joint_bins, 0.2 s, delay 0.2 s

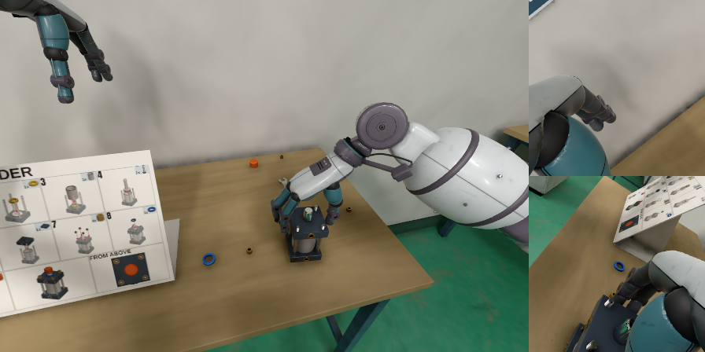R joints 80 52 -43 120 96 -82 -32, 573 -140 960, -2 -1 -100, -1 100 -1, 88, tips 22 4 153, 34 113 155, 9 113 155. L joints 99 41 -24 106 53 -115 31, 742 306 1233, 0 0 -100, -100 0 0, 119, tips 21 14 152, 30 -130 154, 6 -130 154. Torso joints 400. Base. Camera 234 -8 1364, 79 -7 -61, -9 -100 0

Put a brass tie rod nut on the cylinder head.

130 128 129 128 130 126 130 188 128 128 128 128 128 128 128 128 128 128 128 128 128 128 128 128 255 128 128 128 128 128 128 128 128 128 128 128 128 128
